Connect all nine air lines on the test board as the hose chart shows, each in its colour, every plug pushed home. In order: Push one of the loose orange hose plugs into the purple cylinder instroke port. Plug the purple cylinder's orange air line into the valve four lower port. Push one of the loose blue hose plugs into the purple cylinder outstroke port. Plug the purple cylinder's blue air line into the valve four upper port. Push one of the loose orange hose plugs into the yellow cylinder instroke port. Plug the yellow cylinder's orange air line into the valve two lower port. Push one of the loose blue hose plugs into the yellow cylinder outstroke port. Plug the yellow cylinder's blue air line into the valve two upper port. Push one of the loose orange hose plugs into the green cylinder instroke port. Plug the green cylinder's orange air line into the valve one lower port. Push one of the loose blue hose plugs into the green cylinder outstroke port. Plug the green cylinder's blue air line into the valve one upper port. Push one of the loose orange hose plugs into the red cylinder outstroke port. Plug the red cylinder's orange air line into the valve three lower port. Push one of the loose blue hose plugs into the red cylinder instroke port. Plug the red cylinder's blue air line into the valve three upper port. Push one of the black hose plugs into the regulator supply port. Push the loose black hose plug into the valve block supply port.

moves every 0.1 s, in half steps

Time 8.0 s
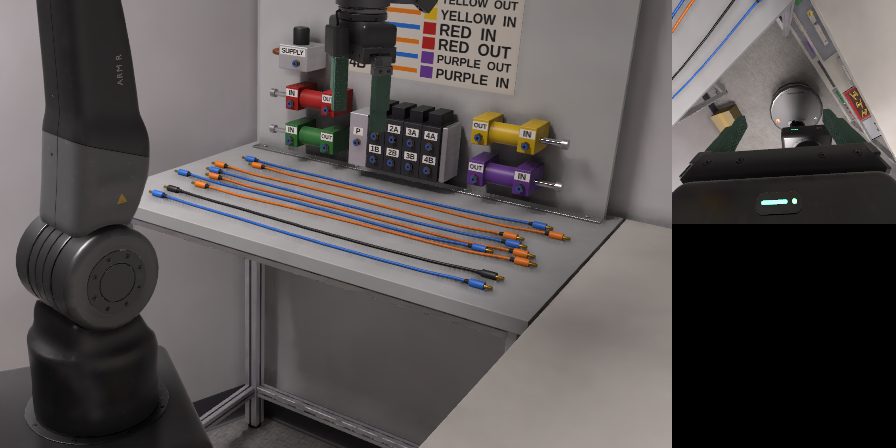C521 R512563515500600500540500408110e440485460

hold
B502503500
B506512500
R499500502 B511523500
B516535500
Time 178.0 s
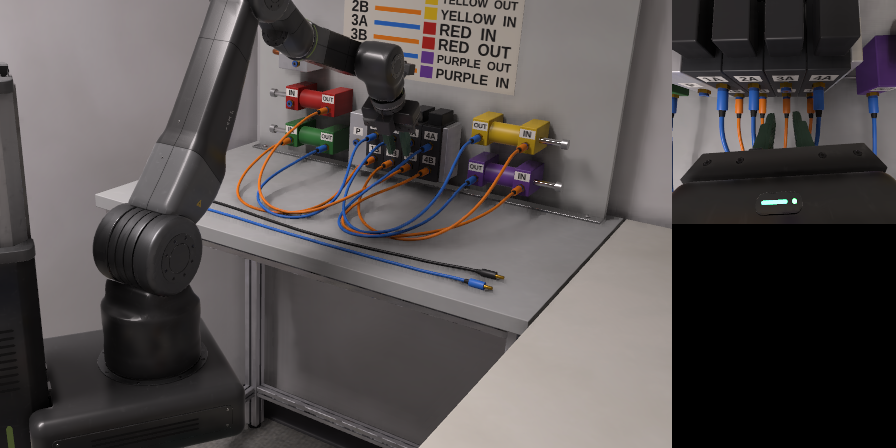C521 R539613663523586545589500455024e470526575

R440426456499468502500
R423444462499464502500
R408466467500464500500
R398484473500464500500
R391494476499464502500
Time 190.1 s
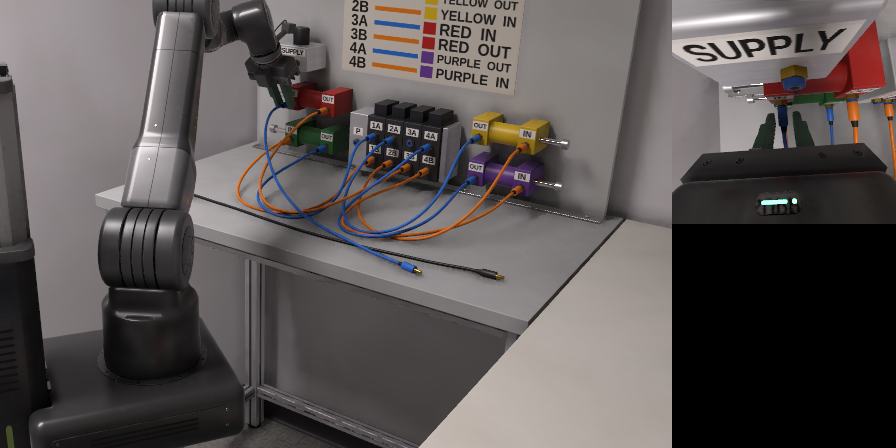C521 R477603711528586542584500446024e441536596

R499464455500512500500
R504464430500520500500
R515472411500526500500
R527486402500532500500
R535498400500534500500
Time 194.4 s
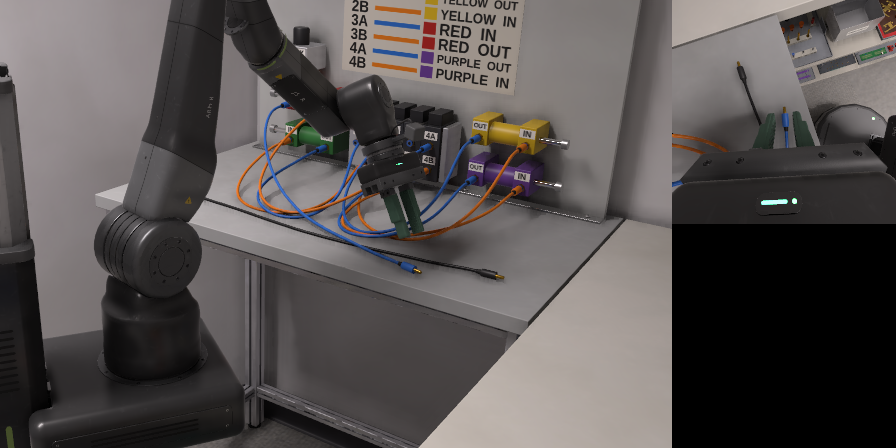C521 R539622564535586464429500430024e461512545

R497536501
R499550502500502500500
R497554501
R497544498
R497530498
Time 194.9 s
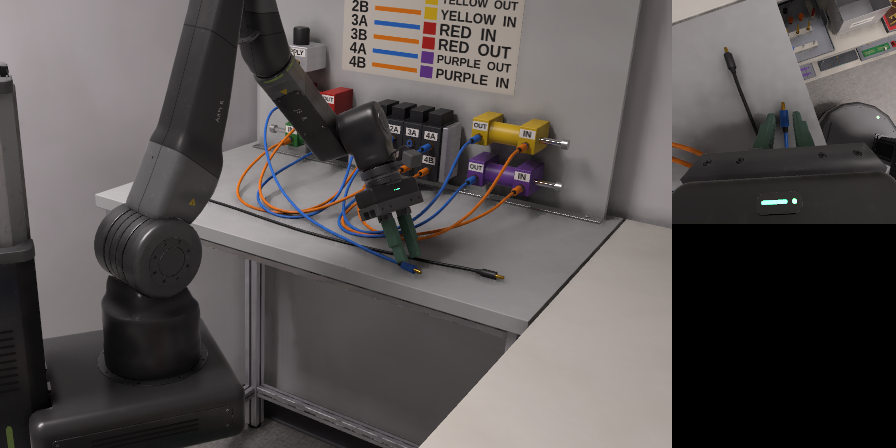C521 R538635564535586464428500431024e467515552

R498518499
R500512500
R500508500
R500504500
hold
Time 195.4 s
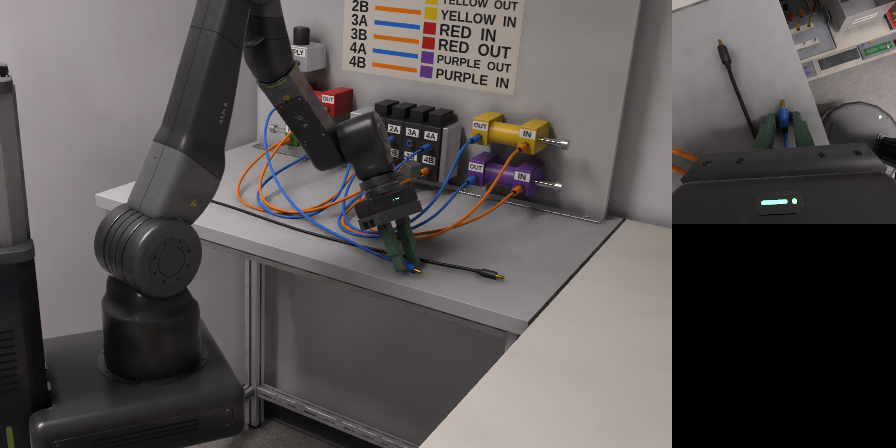C521 R538638564535586464428500431024e469516554

hold
R500502500500500500475
hold
hold
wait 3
R500494500500498500500
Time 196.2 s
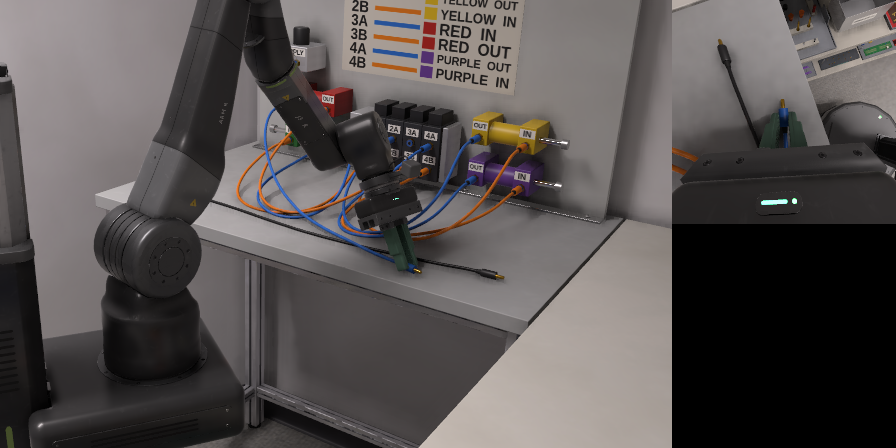C521 R538638564535586464428500431012e470517554

R499482502500496500500
R496462507500490500500
R494442515500482500500
R491436527500474500500
R488440540500466500500
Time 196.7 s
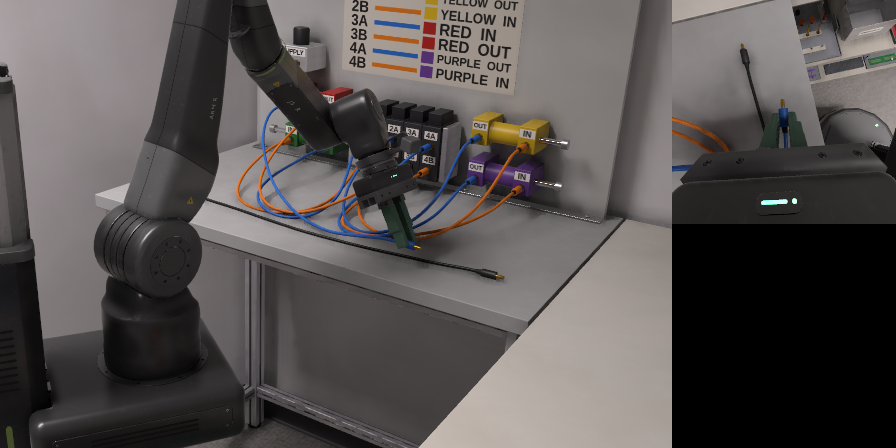C521 R537627568540586469438500422012e462513547

R489450551500464500500
R489458558500464500500
R488464565500462500500
R487468566500462500500
R486470568502464501500
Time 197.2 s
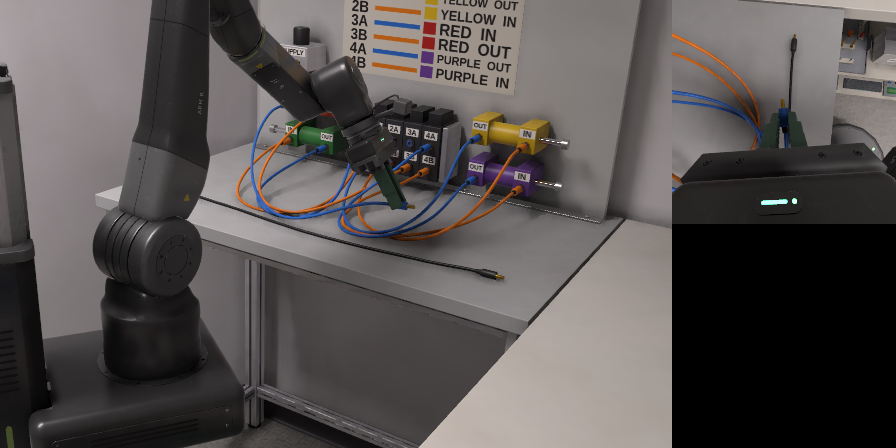C521 R534616584548586484469500405012e454510543

R487476574502464501500
R489482575502462501500
R491486574500462500500
R495488571500462500500
R495488571500464500500
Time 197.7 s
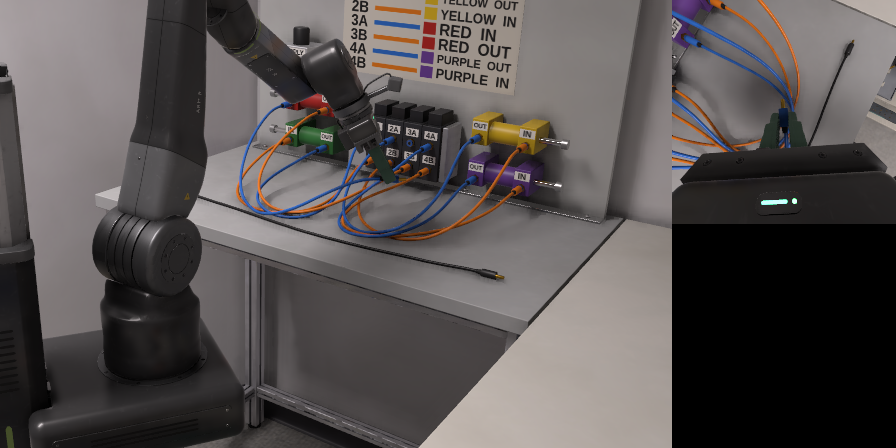C521 R531611605550586501503499400012e452510546

R496486574503464499500
R495488576502462501500
R498492575500462500500
R499494573500462500500
R500492572502462501500
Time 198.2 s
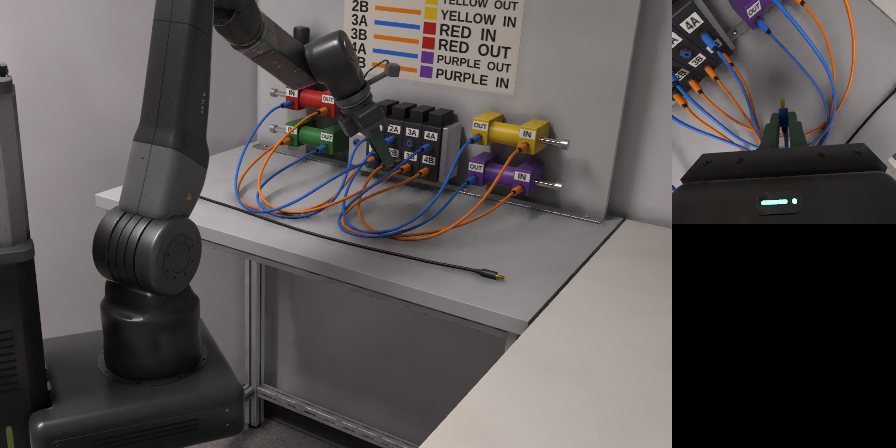C521 R531609626547586518538499407012e454512552

R502494571502464501500
R506498573501464498500
R509500572501462498500
R512502570502462501500
R518506568502464501500
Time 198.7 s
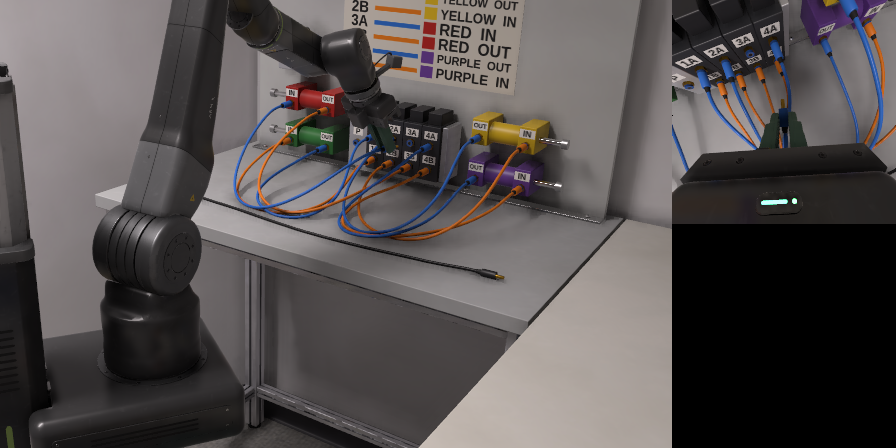C521 R533608646537586534567500426012e459517561

R523512567500466500500
R527514565500468500500
R526514555500474500500
R522510538500484500500
R513504521
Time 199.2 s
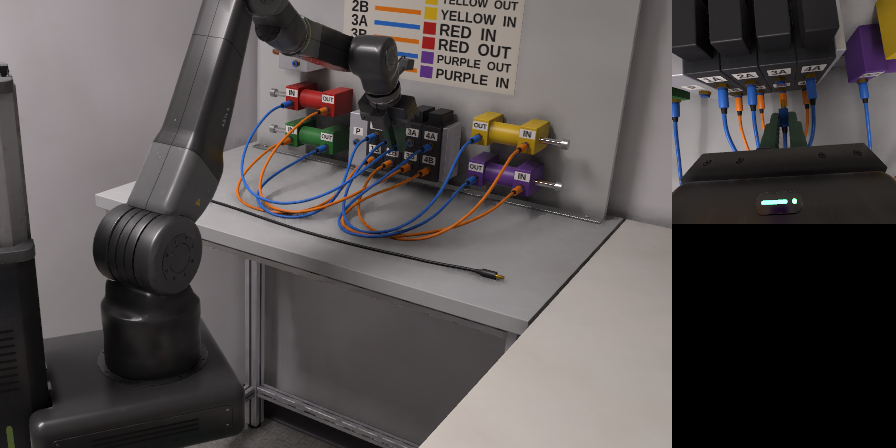C521 R539613662527587542584500445012e468524573

R505500507503498499500
hold
hold
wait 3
R498496496
hold
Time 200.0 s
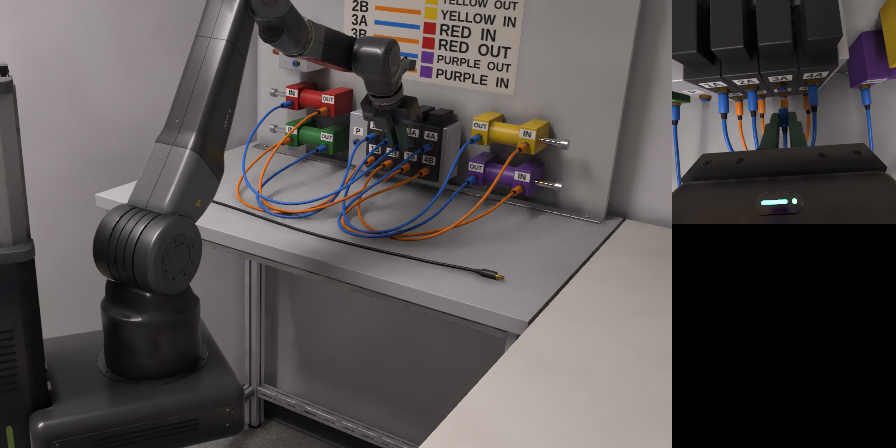C521 R540613663527586543584500446012e468525574

hold
hold
R501498498
R503498502
R506498506
R506500506
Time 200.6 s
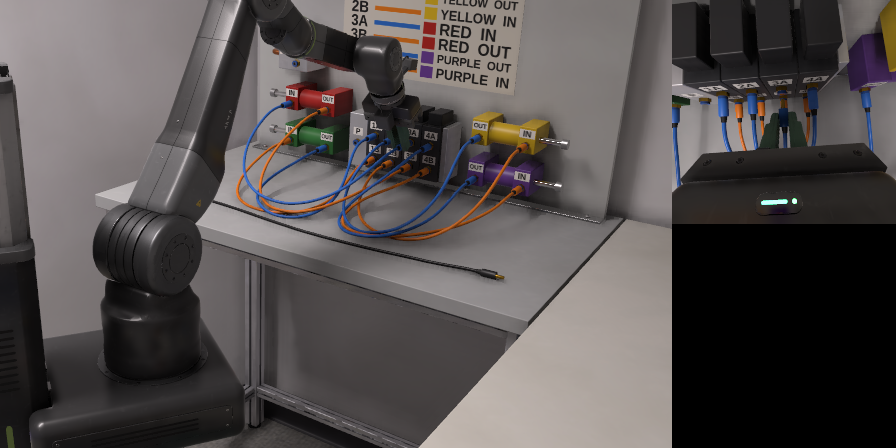C521 R541613664527586543584500446012e469526575

R506500506
R505496507
R503496506
R503498506
R505498507
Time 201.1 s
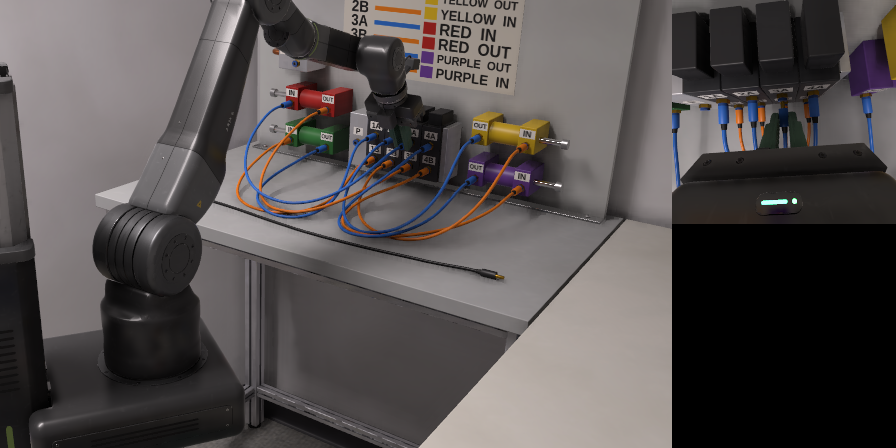C521 R542613667527586543584500446012e470527577

R507498509
R506500510
R506500510
R507500511
R508500514
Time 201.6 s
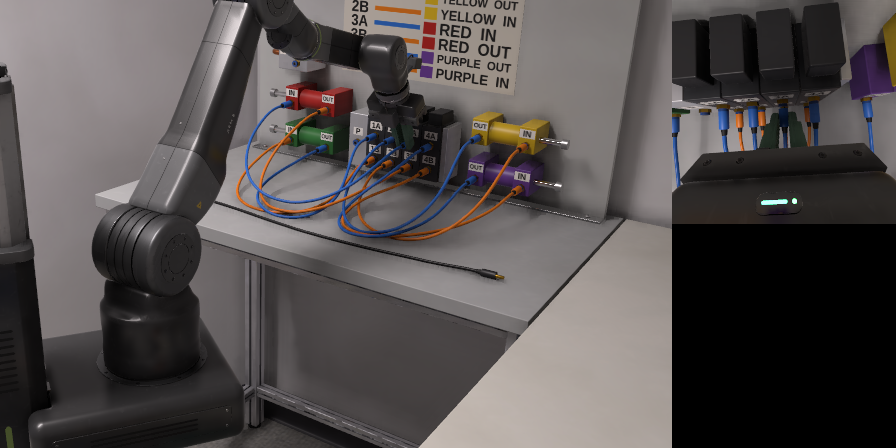C521 R544613668527587542584500446012e471529578

R508500514
hold
hold
R502500504
R501500498501500498515
R499500497501500498512
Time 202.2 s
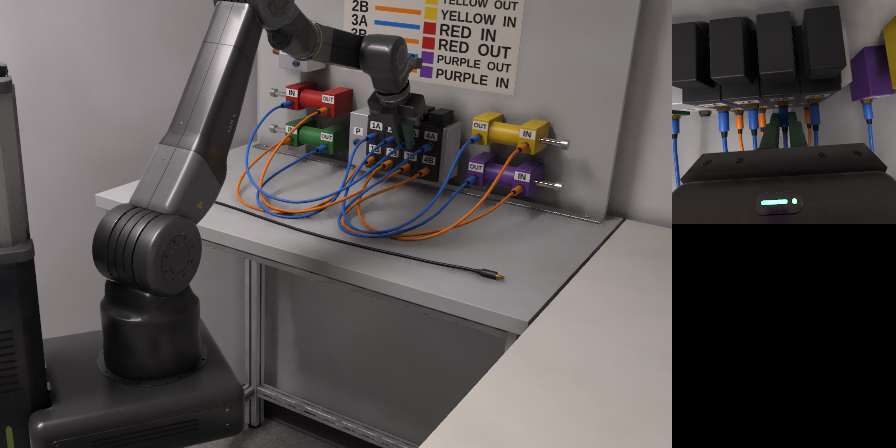C521 R544613669527587542584500446012e471529579

hold
hold
hold
hold
R498496496
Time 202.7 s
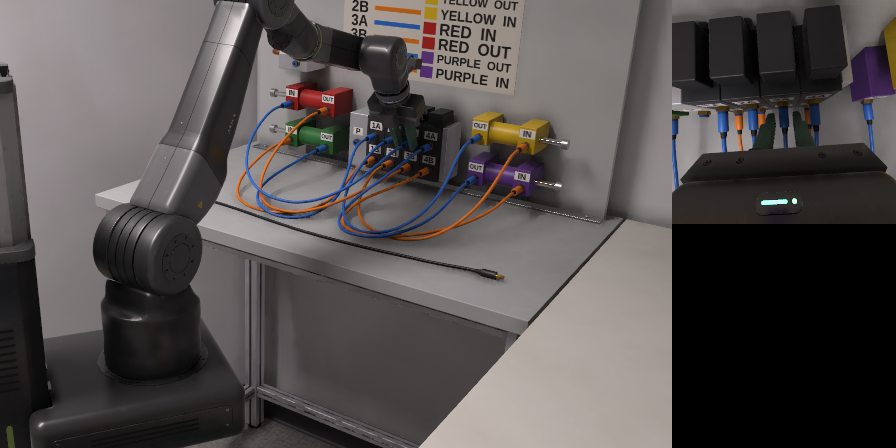C521 R544613669527586542584500446024e471529579

R493486491500498500500
R484472484500494500500
R463452476502486501500
R442440473500478500500
R418444470500470500500
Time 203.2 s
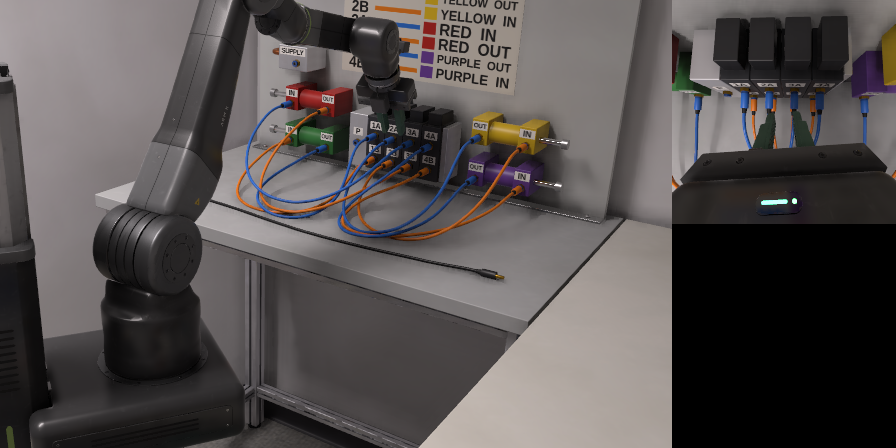C521 R534603664522586545590500457024e466523571

R401458475500464500500
R394468479500462500500
R390476486499460502500
R390484486499460502500
R390490486500462500500
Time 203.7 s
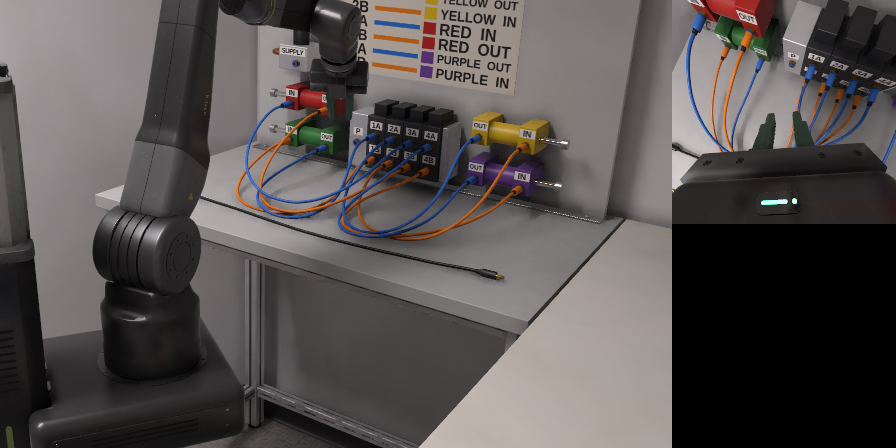C521 R505596660504586550600500492024e455515558

R388494485500462500500
R390498486499460502500
R390502489499460502500
R389504491499462502500
R387506492500462500500
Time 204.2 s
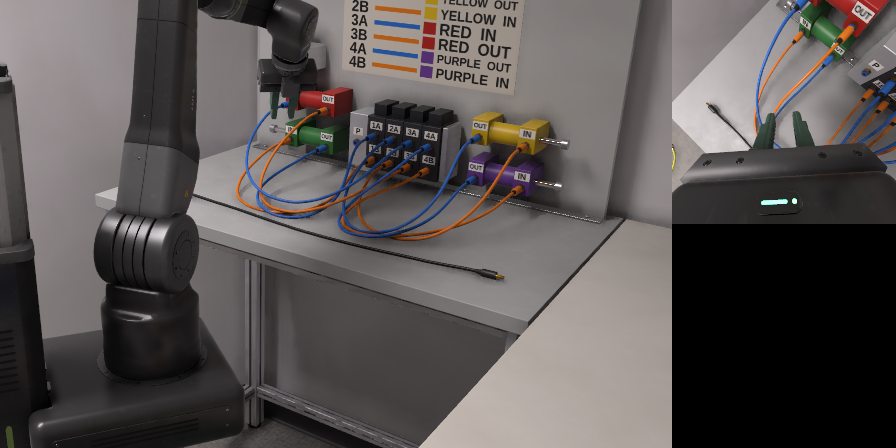C521 R475597657487587548596500528024e446511551

R388510493502460501500
R388514493501460503500
R388518493499462502500
R393524493500462500500
R396532492500460500500
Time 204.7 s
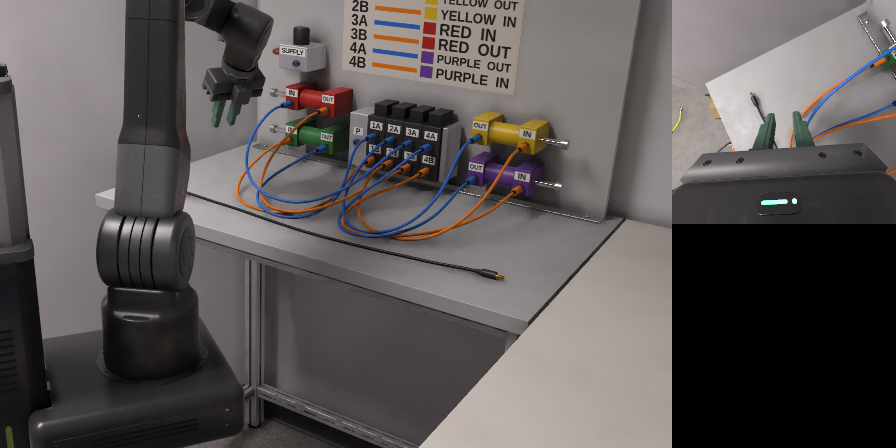C521 R445602655470587540580499560024e441511550

R402544493499460502500
R406552494499462502500
R420562497499466502500
R438564499502470501500
R464556502502478501500
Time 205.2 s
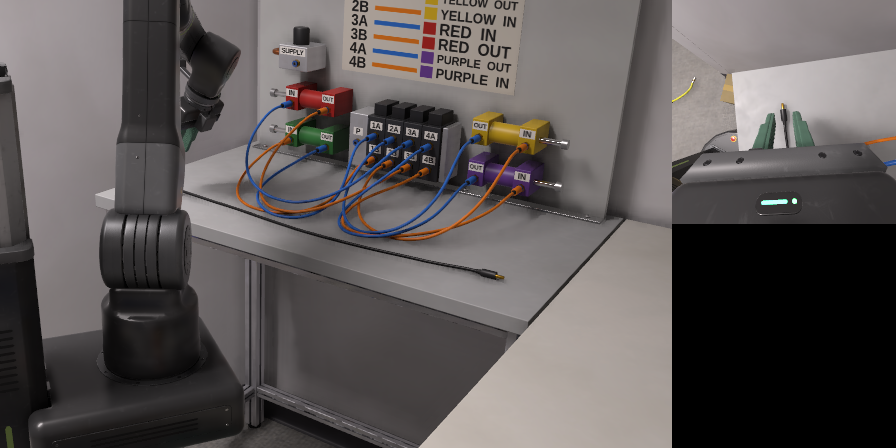C521 R423618655459587529557500582024e437514560

R483538502500488500500
R495518501500494500500
R498504499
hold
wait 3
R503500499
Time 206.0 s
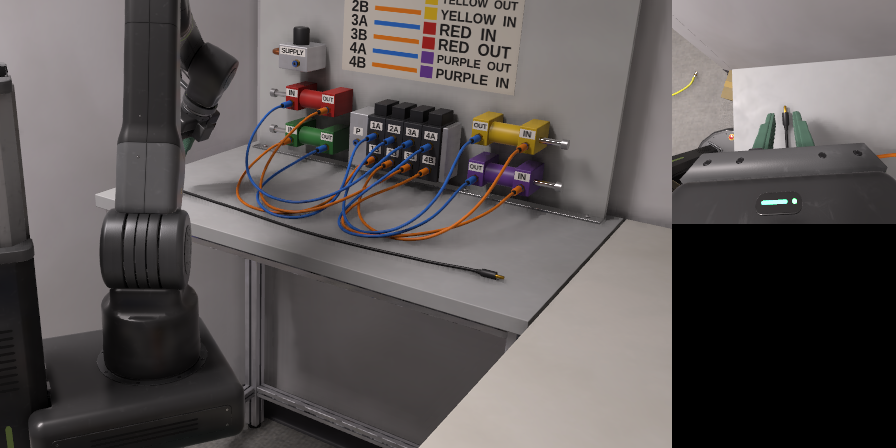C521 R422622655458587527553500585024e436516564

hold
hold
hold
R501516498500502500500
R499536497
R499552497500502500500
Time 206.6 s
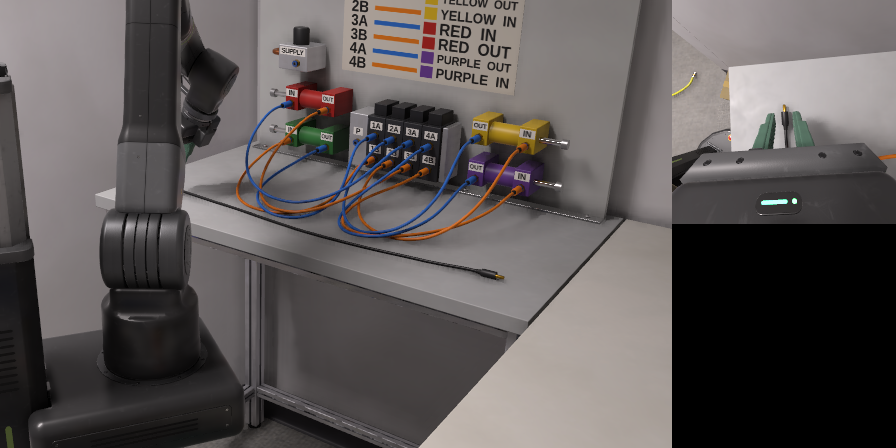C521 R422626655458587527554500584024e436517567

R500554500500504500500
R501546498
R501532498
R504520498
R502512497
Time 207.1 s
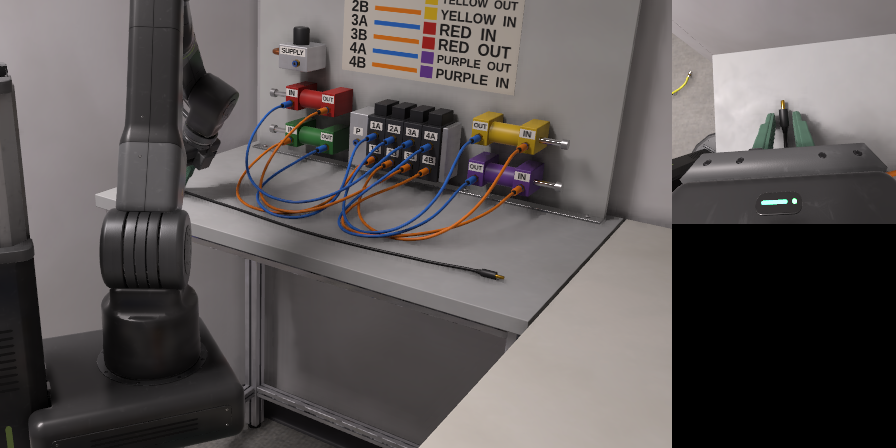C521 R422637656458587528555500583024e436520573

R502508497
R501506498
hold
hold
R499500497500500500475
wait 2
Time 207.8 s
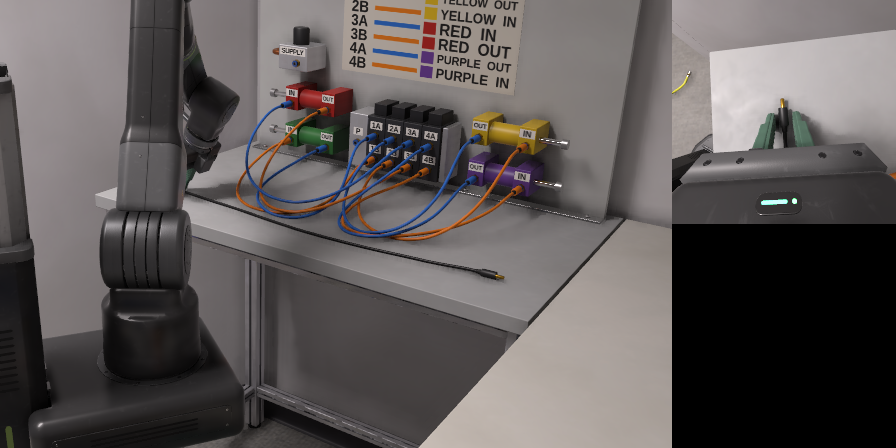C521 R422638655458587528555500583024e436520574

hold
hold
hold
R502494501
R502480501502504501500
R506458501502512501500
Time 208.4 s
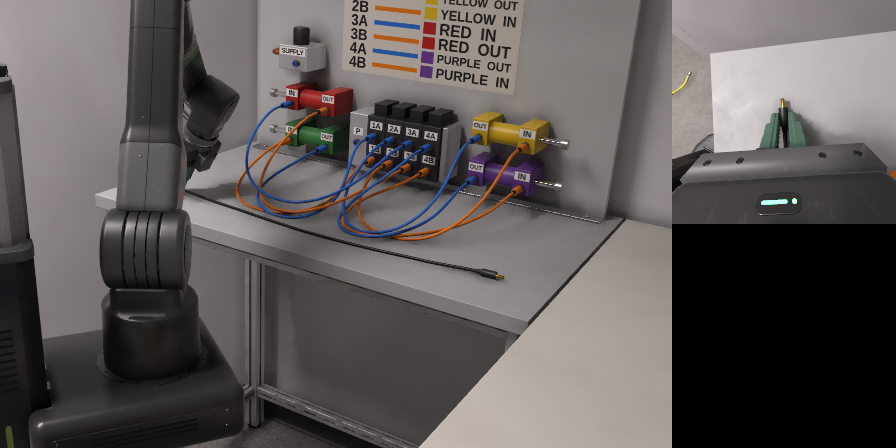C521 R422636656459586528556500583012e436520573

R510440503500520500500
R518430508500528500500
R528430516500534500500
R536436521500536500500
R540442526500538500500
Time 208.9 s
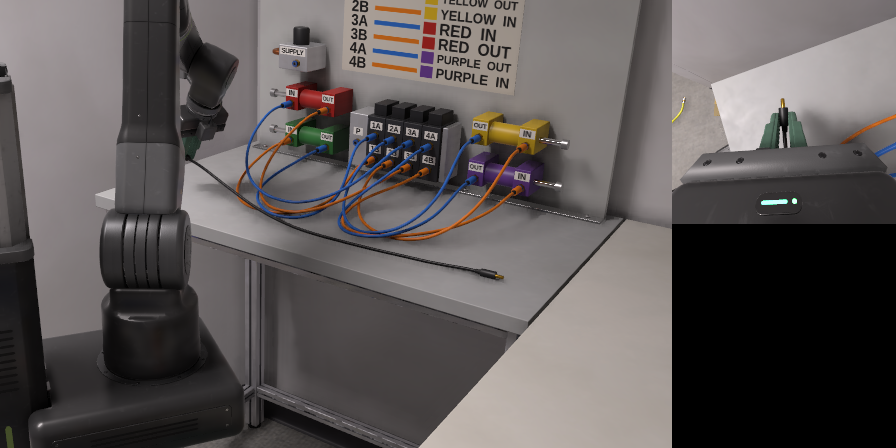C521 R428619659467587538576500565012e436514561

R543444530500538500500
R544446532501538498500
R544448535501538498500
R546448536500538500500
R548450537502538501500
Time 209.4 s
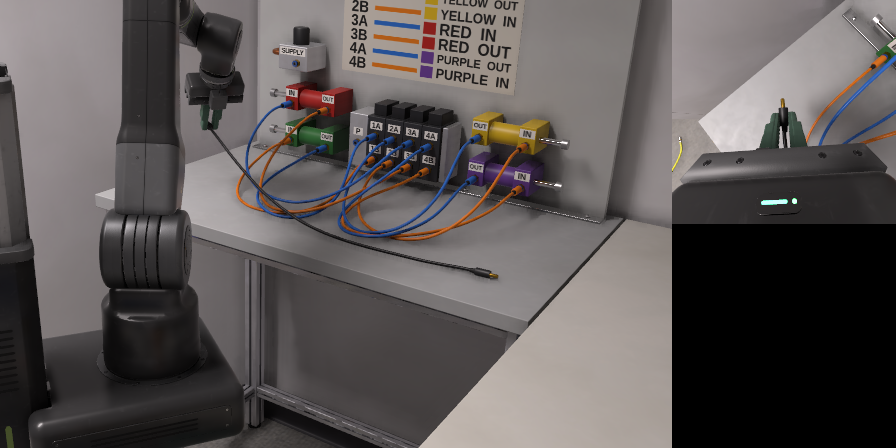C521 R440605668483587547594500534012e437513558

R548454540503538499500
R548456540501538498500
R548456540500538500500
R548458540500538500500
R548458540500538500500
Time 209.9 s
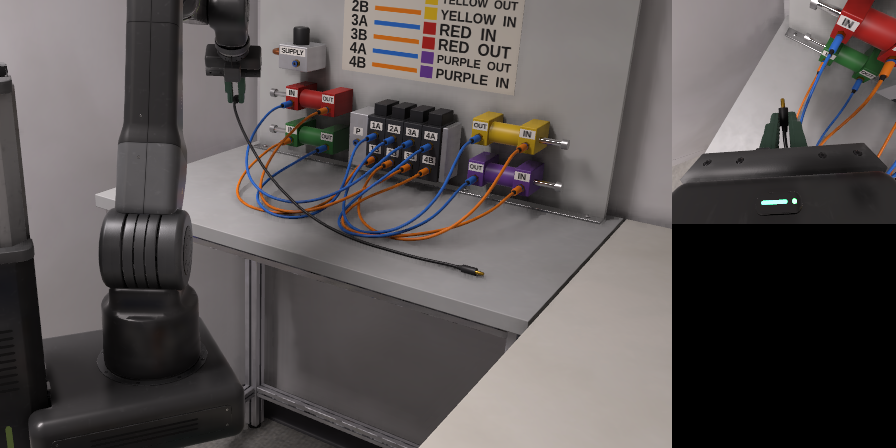C521 R453593680500587550600500499012e438515563

R549460543500538500500
R549464543501538498500
R551468544501538498500
R552468546503538499500
R550474550502536501500
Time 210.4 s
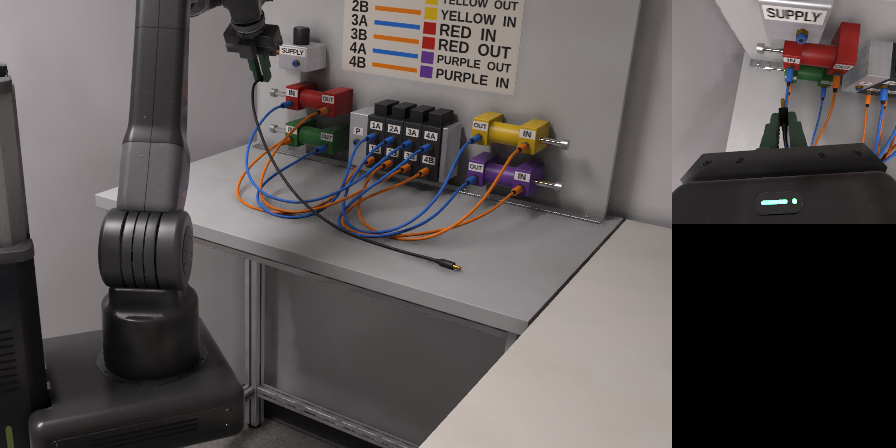C521 R467584692518586547593500464012e439521575

R545480554500532500500
R536486549501524498500
R528490535501514498500
R517492519500508500500
hold
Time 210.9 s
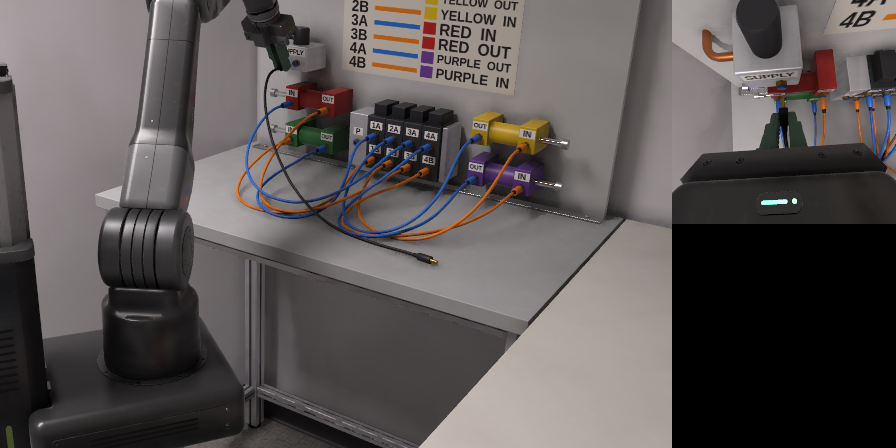C521 R476580704527587542584500446012e441530589

hold
hold
hold
hold
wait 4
R501496498
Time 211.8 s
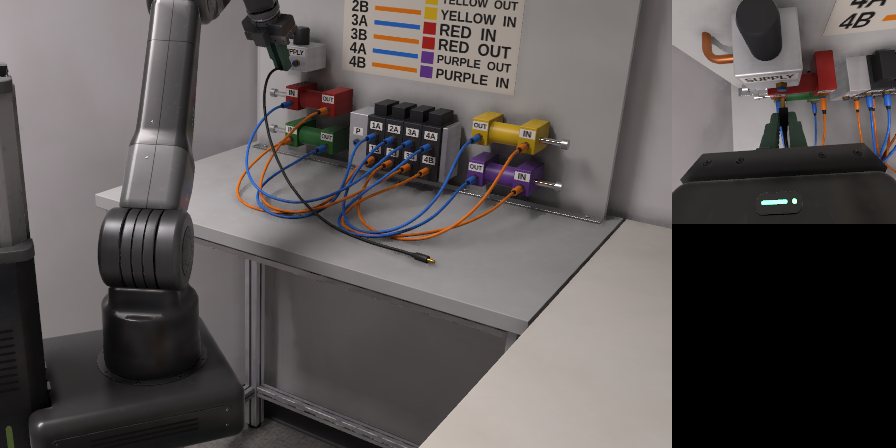C521 R476580704527587542584500446012e441530589

R503494502
R505494503
R506494506
R506496506
R505498507
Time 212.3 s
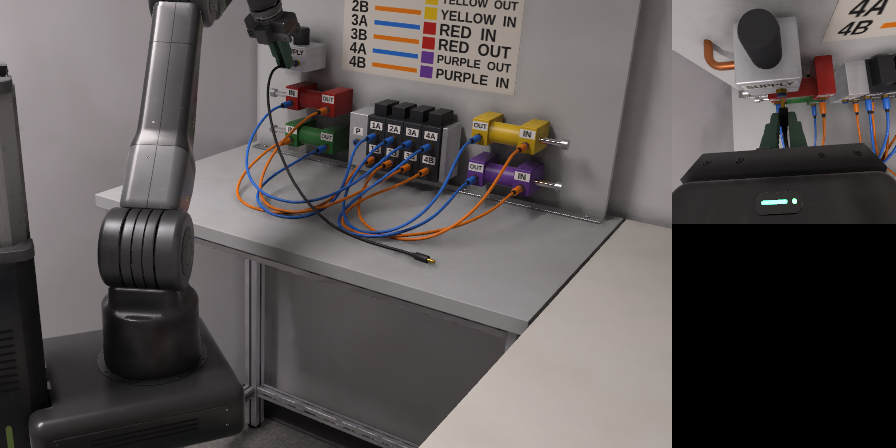C521 R477579706527587542584500446012e441532591

R505500507
R505498507
R508496507503500499500
R507496509
R508496510
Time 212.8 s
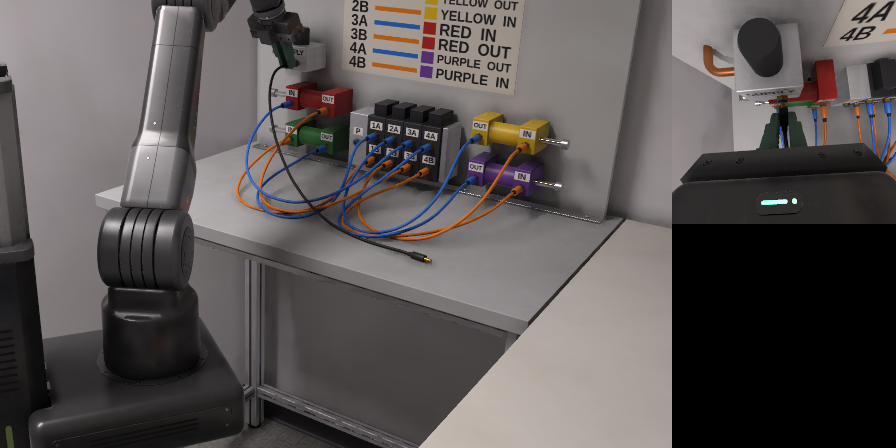C521 R478580708527587542584500446012e442534593

R507496511
R509496512
R509496512
R507496509
hold
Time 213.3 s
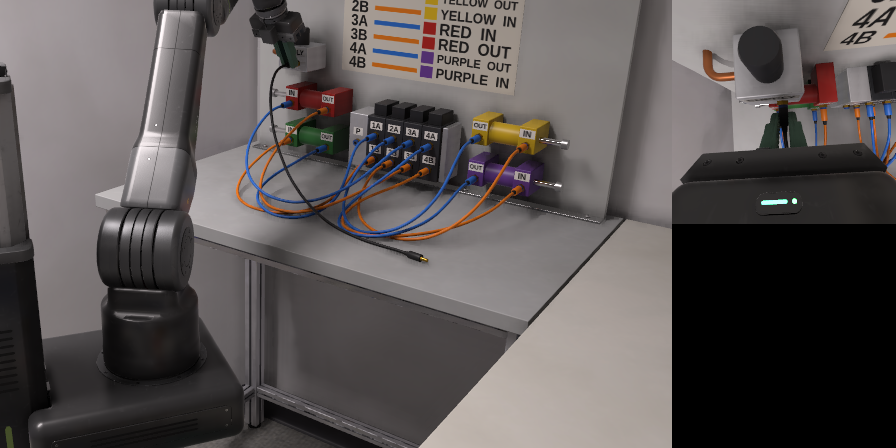C521 R479580709527587541584500446012e443536596

hold
R503496502
R501496498503500499514
R501496498503500499512
hold
hold
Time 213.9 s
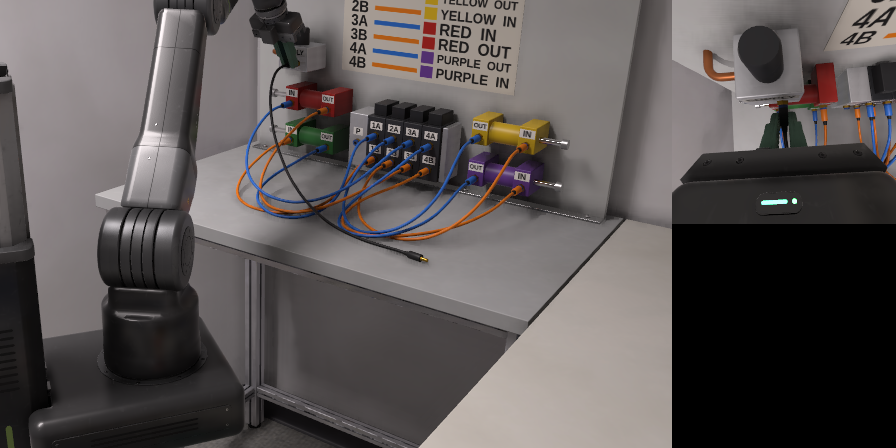C521 R479580709527587542584500446018e443535595

hold
hold
R499496495
R496486486
R496476475500504500500
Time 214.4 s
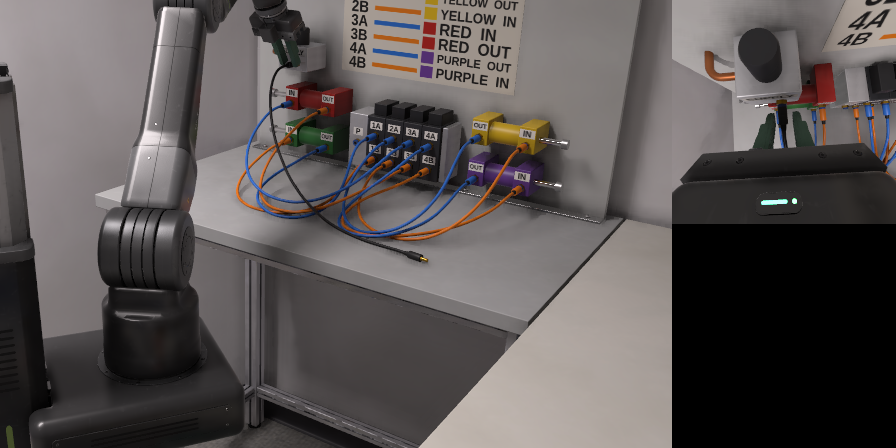C521 R479578708527586542584500445024e443534594

R501470452500512500500
R509474429500520500500
R523484409501528498500
R535502400500534500500
R543514400500536500500
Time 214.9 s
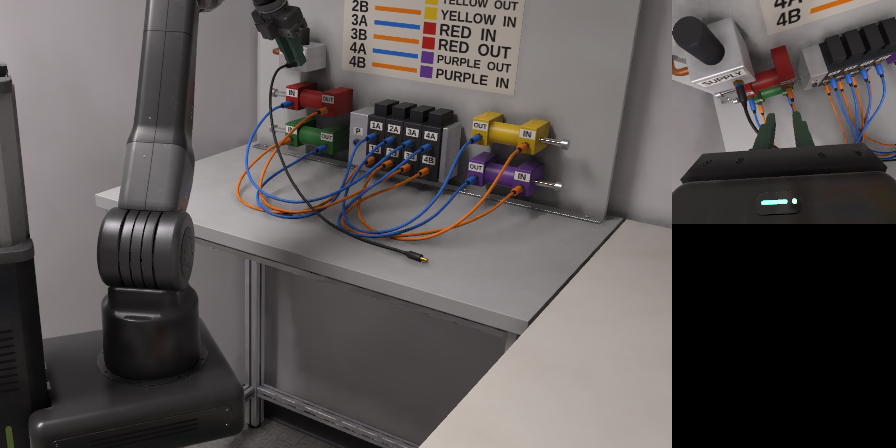C521 R485575686537586535568501427024e442523578

R545522403500536500500
R545526403500536500500
R546526402497536501500
R547528400497536501500
R545530403500536500500
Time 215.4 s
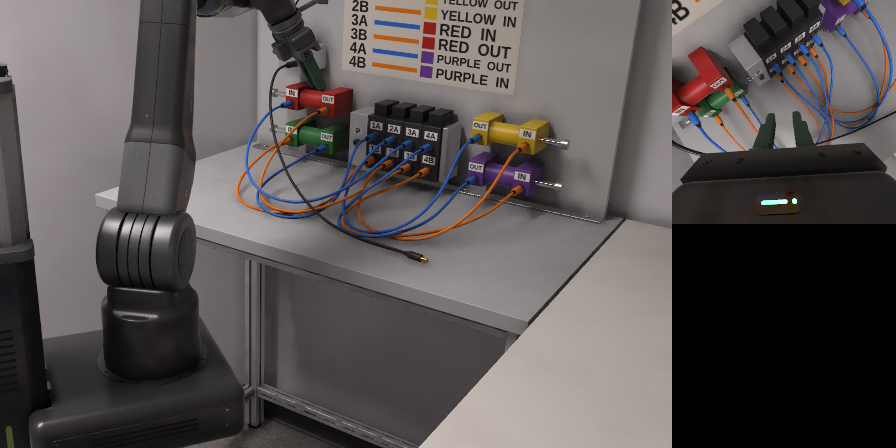C521 R498583660546586521540500409024e444515563

R544532405500536500500
R542534404500536500500
R543534402498536499500
R545534403498536499500
R545532403500536500500
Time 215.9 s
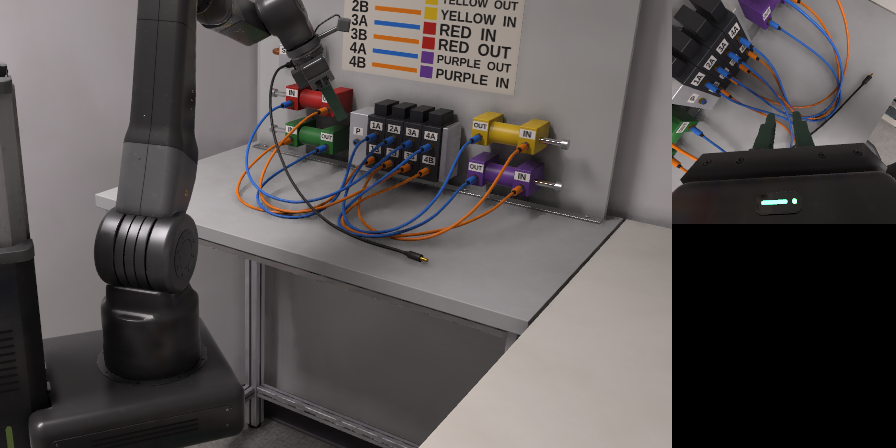C521 R510592635550586504508500400024e446512553

R545534403500534500500
R547534405500534500500
R549536408500536500500
R549538408498536499500
R548540406498536499500
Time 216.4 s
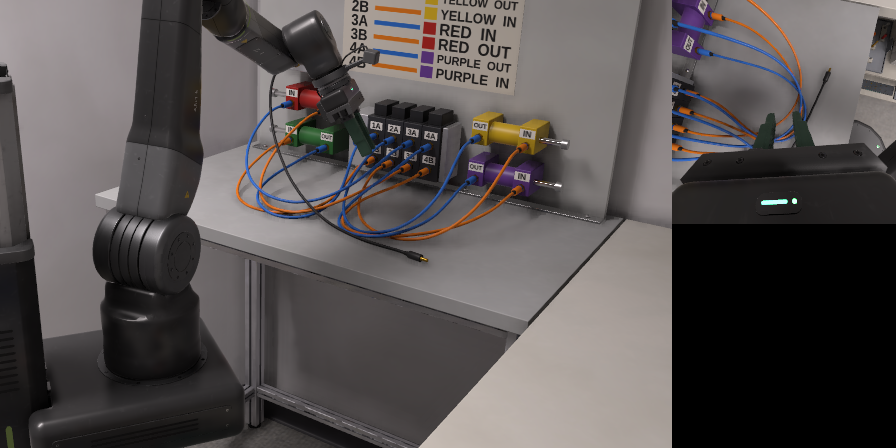C521 R523602610549586488475500403024e449511548

R548540406500536500500
R549540408500536500500
R548542410500536500500
R549544413500534500500
R547546421500532500500
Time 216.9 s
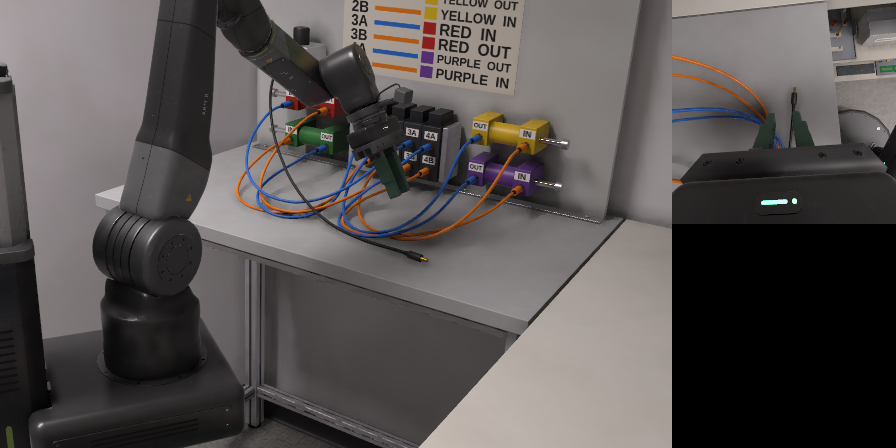C521 R536614585542587473445501417024e456512548

R543546430498528499500
R533536452498520499500
R519524472500510500500
R506512485500504500500
hold
